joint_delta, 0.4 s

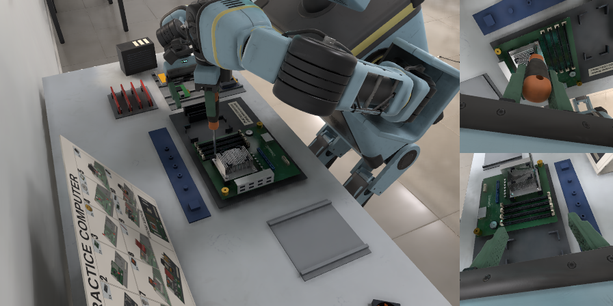R joints 79 65 -49 129 -69 56 -41, 397 -137 130, 0 82 -57, 100 1 0, 90. L joints 150 19 -98 108 117 -83 53, 406 26 212, 0 0 -100, -55 -84 0, 31. Torso joints 358. Base. Camera 659 735 732, -29 -69 -66, -92 40 -2

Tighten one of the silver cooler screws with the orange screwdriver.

L495500497503494504502469 B500500500
